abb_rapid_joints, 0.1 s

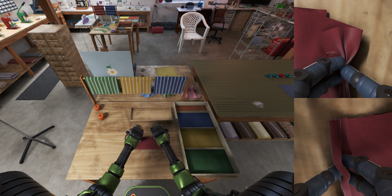R joints -23 1 88 -18 -53 -151, 509 -73 37, 0 0 -100, -100 0 0, 0, tips 0 -6 146, 12 5 147, -12 5 147. L joints -24 -1 90 -19 -53 -150, 495 66 35, 0 0 -100, 100 0 0, 0, tips 0 5 146, 12 -6 147, -12 -8 147. Torso joints 736. Base. Head 0 48. Camera 112 0 941, 67 0 -74, 0 -100 0
T_ROB_R: MoveAbsJ [-22.5,0.9,88.1,-18.2,-52.6,-151.0], vmax, fine, tool0;
T_ROB_R: g_MoveTo 0.0;
T_ROB_R: Set_thumb [0.0,-6.4,145.9];
T_ROB_R: Set_index [11.5,5.3,147.4];
T_ROB_R: Set_middle [-11.5,5.4,147.1];
T_ROB_L: MoveAbsJ [-24.1,-0.6,89.6,-18.8,-52.8,-149.6], vmax, fine, tool0;
T_ROB_L: g_MoveTo 0.0;
T_ROB_L: Set_thumb [0.0,5.3,146.1];
T_ROB_L: Set_index [11.5,-6.4,146.9];
T_ROB_L: Set_middle [-11.5,-7.8,147.3];
Set_torso [736.3];
Set_base [0.0,0.0,0.0];
Set_head [-0.1,47.9];

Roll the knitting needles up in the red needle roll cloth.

T_ROB_R: MoveAbsJ [-22.5,1.2,86.6,-18.5,-51.3,-150.5], vmax, fine, tool0;
T_ROB_R: Set_thumb [0.0,2.4,142.2];
T_ROB_R: Set_index [11.5,-2.8,143.6];
T_ROB_R: Set_middle [-11.5,-1.2,144.4];
T_ROB_L: MoveAbsJ [-24.0,-0.4,88.1,-19.1,-51.7,-149.1], vmax, fine, tool0;
T_ROB_L: Set_thumb [0.0,-4.8,141.6];
T_ROB_L: Set_index [11.5,0.8,143.6];
T_ROB_L: Set_middle [-11.5,0.3,144.2];
Set_base [0.1,0.0,0.0];
Set_head [-0.3,48.0];
